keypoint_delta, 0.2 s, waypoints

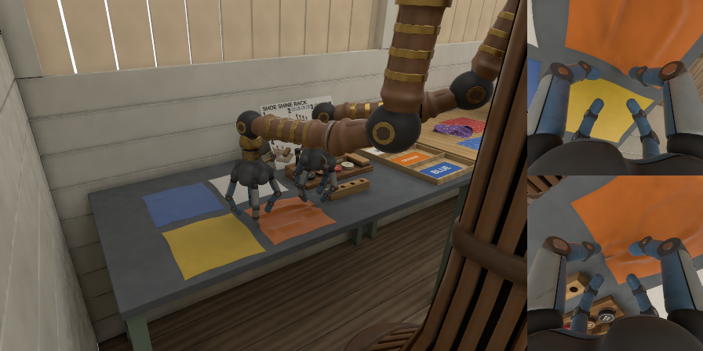R 166 575 1078, -9 100 -2, -74 -5 67, 70, tips 0 -45 179, 45 0 179, 0 44 179, -44 0 179. L -39 570 964, 1 100 -1, 99 -1 14, 70, tips 0 44 179, 45 0 179, 0 -45 179, -45 0 179. Base. Camera 640, -1 42 91, 100 1 0

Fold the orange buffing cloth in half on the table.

R501500501501499494501500507t500501501i500500500m500500500r500500500 L497498498504501489493500512t500500500i500500500m500500500r500500500 B500500500
